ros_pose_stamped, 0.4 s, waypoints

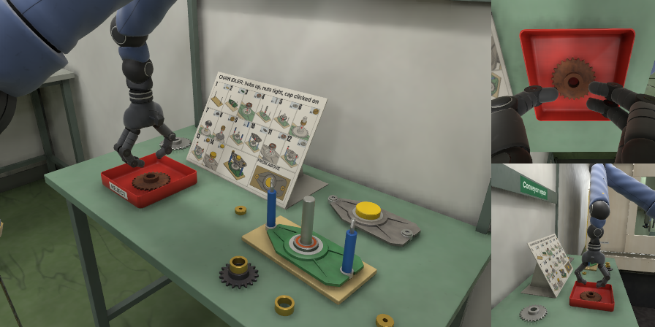R 525 -364 72, 1 0 -100, -74 68 -1, 47, tips 0 -36 158, 15 34 160, -15 34 160. Base. Camera -477 -731 562, 90 8 -44, 9 -100 0
pose: {position: {x: 0.5249, y: -0.3641, z: 0.0719}, orientation: {x: -0.402, y: 0.916, z: -0.001, w: 0.004}}
gripper: {position: 0.0468}
thumb: {thumb_x: 0.0000, thumb_y: -0.0355, thumb_z: 0.1584}
index: {index_x: 0.0152, index_y: 0.0337, index_z: 0.1598}
middle: {middle_x: -0.0152, middle_y: 0.0340, middle_z: 0.1597}
base: {forward: 0.0000, left: 0.0000, turn_left: 0.000}

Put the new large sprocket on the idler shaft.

pose: {position: {x: 0.6026, y: -0.3646, z: 0.0930}, orientation: {x: -0.401, y: 0.916, z: 0.000, w: 0.001}}
gripper: {position: 0.0465}
thumb: {thumb_x: 0.0000, thumb_y: -0.0356, thumb_z: 0.1585}
index: {index_x: 0.0152, index_y: 0.0340, index_z: 0.1597}
middle: {middle_x: -0.0152, middle_y: 0.0333, middle_z: 0.1597}
base: {forward: 0.0000, left: 0.0001, turn_left: 0.000}
